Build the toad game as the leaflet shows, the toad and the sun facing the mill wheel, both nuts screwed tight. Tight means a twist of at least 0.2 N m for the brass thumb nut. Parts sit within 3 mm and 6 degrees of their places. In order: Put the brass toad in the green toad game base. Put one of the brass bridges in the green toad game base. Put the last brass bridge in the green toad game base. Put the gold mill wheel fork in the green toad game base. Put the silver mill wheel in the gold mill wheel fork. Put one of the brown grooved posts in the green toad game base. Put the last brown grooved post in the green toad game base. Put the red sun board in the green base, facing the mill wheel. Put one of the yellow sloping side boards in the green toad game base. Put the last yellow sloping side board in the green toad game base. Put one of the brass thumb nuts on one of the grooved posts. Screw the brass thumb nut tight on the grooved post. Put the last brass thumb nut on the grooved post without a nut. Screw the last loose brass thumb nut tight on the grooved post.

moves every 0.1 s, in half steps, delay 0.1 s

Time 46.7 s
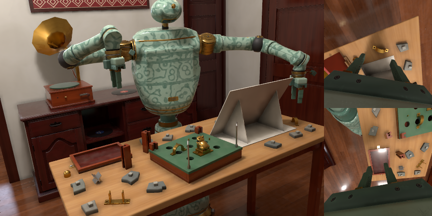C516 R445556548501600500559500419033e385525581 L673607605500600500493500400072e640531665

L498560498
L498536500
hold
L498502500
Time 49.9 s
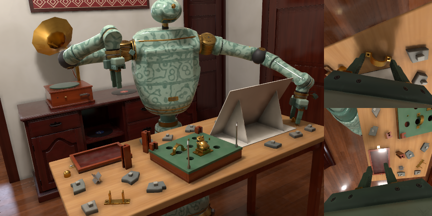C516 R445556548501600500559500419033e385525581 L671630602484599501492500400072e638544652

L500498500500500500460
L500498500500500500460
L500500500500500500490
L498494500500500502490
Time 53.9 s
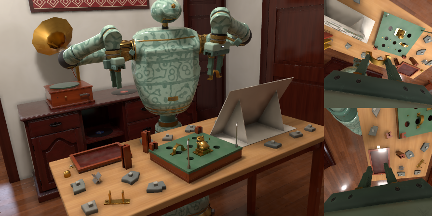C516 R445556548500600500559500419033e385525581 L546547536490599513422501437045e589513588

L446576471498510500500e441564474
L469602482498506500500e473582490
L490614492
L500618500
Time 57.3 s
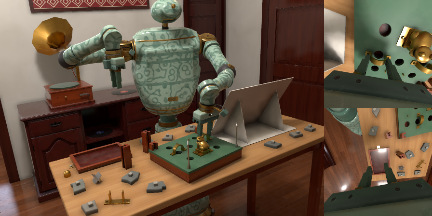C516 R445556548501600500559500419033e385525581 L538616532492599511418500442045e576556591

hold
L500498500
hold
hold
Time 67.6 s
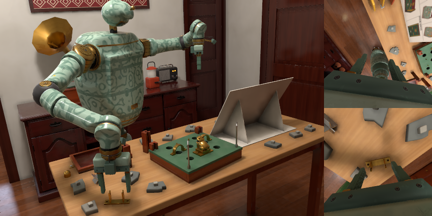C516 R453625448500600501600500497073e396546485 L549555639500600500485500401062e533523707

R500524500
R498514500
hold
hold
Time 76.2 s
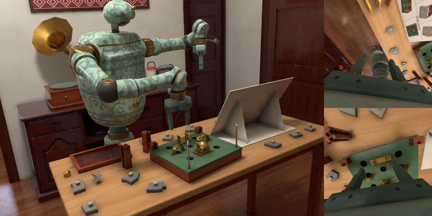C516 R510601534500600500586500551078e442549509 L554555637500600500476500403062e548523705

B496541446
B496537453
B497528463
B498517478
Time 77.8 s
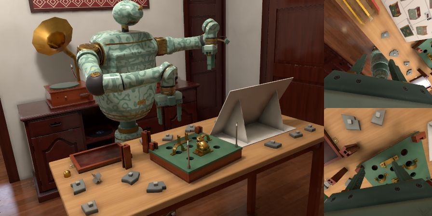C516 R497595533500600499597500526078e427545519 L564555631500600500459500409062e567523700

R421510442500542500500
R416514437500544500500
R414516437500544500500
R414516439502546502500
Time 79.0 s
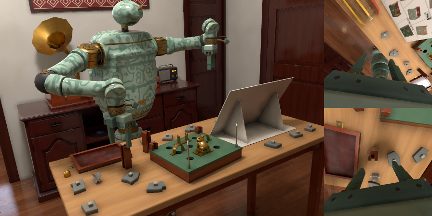C516 R447604496500600500578500437078e378539520 L564555631500600500459500409062e567523700

R417514441498544500500
R432516452500536500500
R448522462500528500500
R470540478500516500500
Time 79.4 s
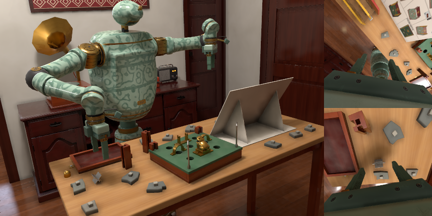C516 R431608485500600500556500417078e371537523 L564555631500600500459500409062e567523700

R488554491500506500500
R496554499
R498544502
R500524502
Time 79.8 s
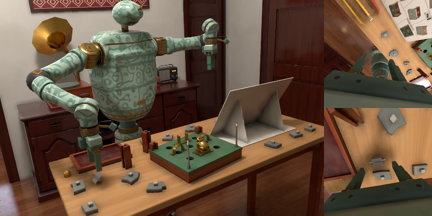C516 R428618483500600501552500414078e373541523 L564555631500600500459500409062e567523700

hold
hold
hold
hold
R498516500
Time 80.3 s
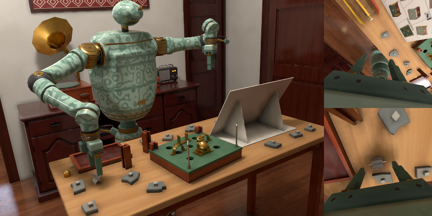C516 R428620483500600500552500414078e373541523 L564555631500600500459500409062e567523700

R498532502500502500500
R499540504
R500538502
R500532502
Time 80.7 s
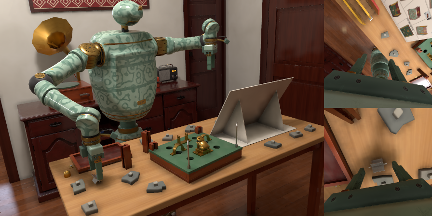C516 R428628483500600500551500414078e375544523 L564555631500600500459500409062e567523700

R498522502
R500510500
R500502500
R500500500
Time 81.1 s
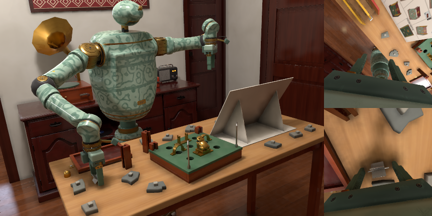C516 R428631483500600500551500414078e376546523 L564555631500600500459500409062e567523700

hold
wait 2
R500498500500500500476
hold
hold
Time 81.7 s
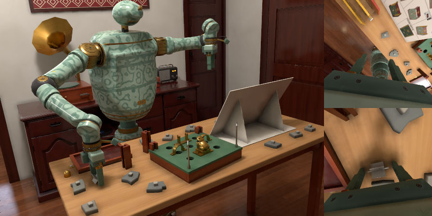C516 R428631483500600500551500414057e376546523 L564555631500600500459500409062e567523700

hold
R500486500
R500464500
R500436500
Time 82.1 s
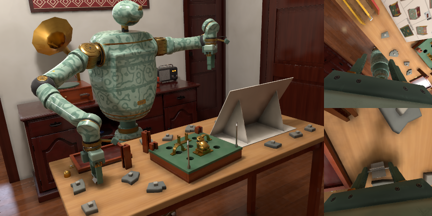C516 R428626483500600500551500414057e375545523 L564555631500600500459500409062e567523700

R498412500
R500396502
R505388503500502500500
R519398512500510500500
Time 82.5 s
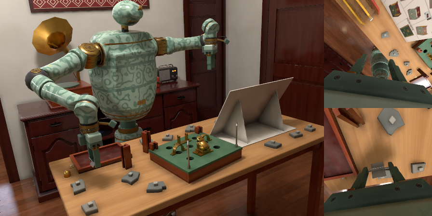C516 R428608483501600499551499414057e370537523 L564555631500600500459500409062e567523700

R540412522500520502500
R564438537502530502500
R582470547502540500500
R594494554500546500500e558508477
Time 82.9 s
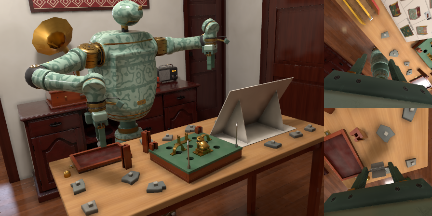C516 R440595490500600500532500405057e375535521 L564555631500600500459500409062e567523700

R597506558500548500500
R597506558500548500500
R597508558502548498500
R597506556500548498500
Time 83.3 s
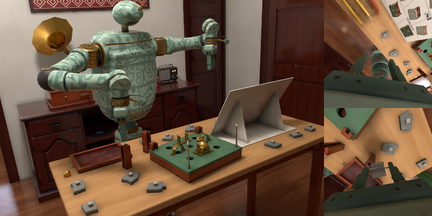C516 R463597503500600500493500400057e390538516 L564555631500600500459500409062e567523700

R597508556500548498500
R597508556500546498500
R595508556502546498500
R595506556502548500500
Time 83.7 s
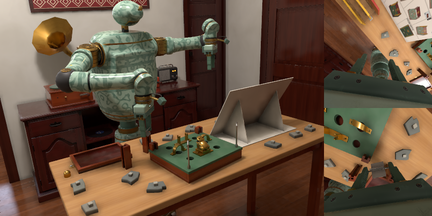C516 R481598513500600500464500407057e409540515 L564555631500600500459500409062e567523700

R595506556500548500500
R597506556500548498500
R595508558500548498500
R588508554500544498500
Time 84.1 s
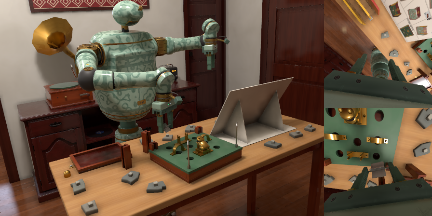C516 R504600526499600500431500428057e430540519 L564555631500600500459500409062e567523700

R579510548500538498500
R557516534500528498500
R531528520500516498500
R512530506500508498500
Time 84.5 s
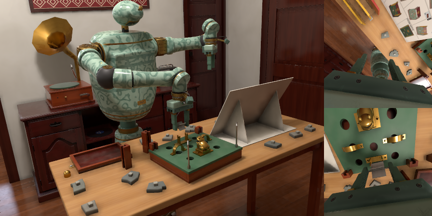C516 R514604532500600500420500440057e443541525 L564555631500600500459500409062e567523700

hold
hold
hold
hold
hold
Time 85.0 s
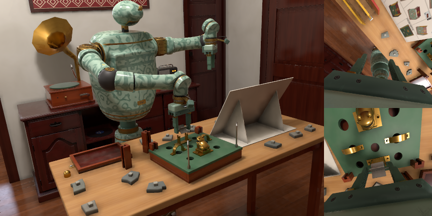C516 R514606532500600500419500441057e443542525 L564555631500600500459500409062e567523700

R500502500
R500506500
R500510500
R498510500502500498500
R498510500
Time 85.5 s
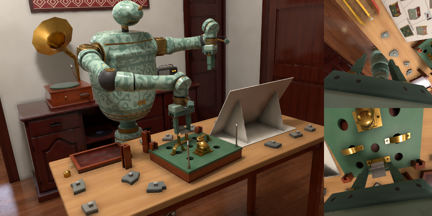C516 R515608532500600500419500441057e443544526 L564555631500600500459500409062e567523700

R498510498
R500510500
R500510500
R500508502
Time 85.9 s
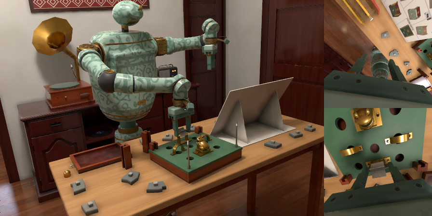C516 R515610532501600501419501441057e443545526 L564555631500600500459500409062e567523700

R500508502
R498510500
R498510500
R498510500
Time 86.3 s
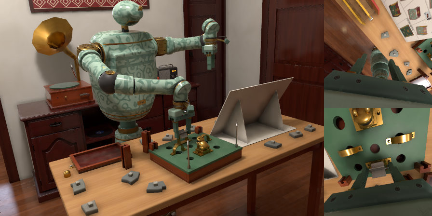C516 R514612532501600501419501441057e443546526 L564555631500600500459500409062e567523700

R500510500
R500510500
R500508502
R500506502
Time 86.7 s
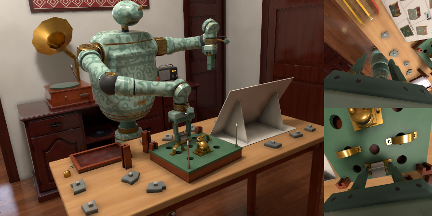C516 R515615532501600501419501441057e443548527 L564555631500600500459500409062e567523700

R498504500
hold
hold
R500500500
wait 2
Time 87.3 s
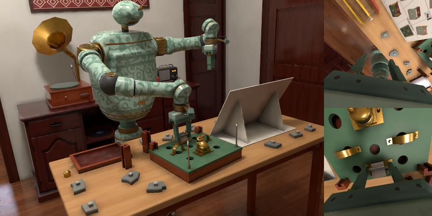C516 R515615532501600500419501441057e443548527 L564555631500600500459500409062e567523700

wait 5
R500500500500500500514
R500500500500500500513
hold
hold
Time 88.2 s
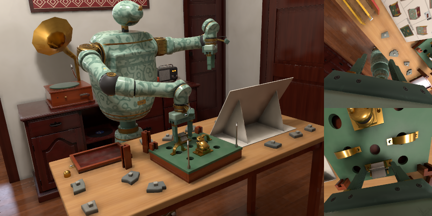C516 R515615532501600501419501441070e444548527 L564555631500600500459500409062e567523700

R498496500
R498482500
R498464500
R496450501
R492444502500500500488
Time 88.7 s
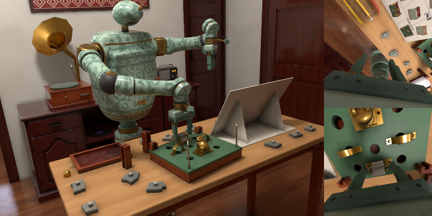C516 R515610532501600500419501441070e443544525 L564555631500600500459500409062e567523700

R471454507500498500500
R445472512500494502500
R420484516500490502500
R402484520500486502500
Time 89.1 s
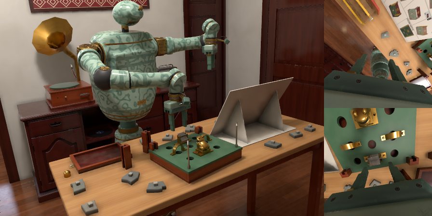C516 R505602534501600500421501438058e434540520 L564555631500600500459500409062e567523700

R391484525500486502500
R391484525500486502500
R401488523500488502500
R414494519500490502500
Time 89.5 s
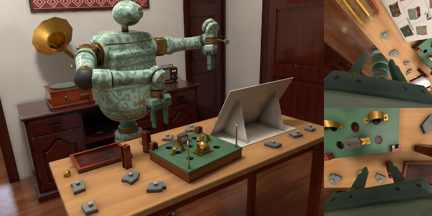C516 R483599539501600499428501431058e415537515 L564555631500600500459500409062e567523700

R441510513500492502500
R467526508
R486526503
hold
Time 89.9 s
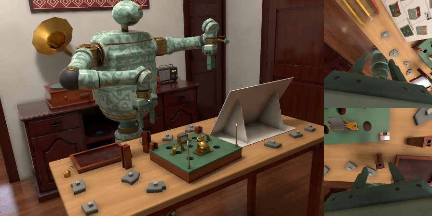C516 R474602541501600500430500428058e408539515 L564555631500600500459500409062e567523700

hold
hold
hold
R495522503500498500500
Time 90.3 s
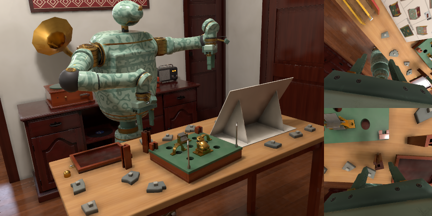C516 R474603541500600500430500428058e408539515 L564555631500600500459500409062e567523700

R491546506
R493562504
R497562503
R498552502
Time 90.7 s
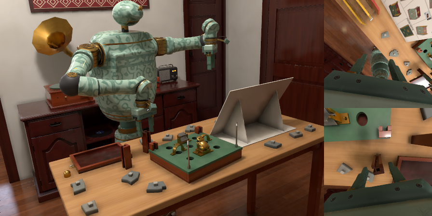C516 R473614542500600500431500428058e407545516 L564555631500600500459500409062e567523700

R498534502
R498516500
hold
R500500500
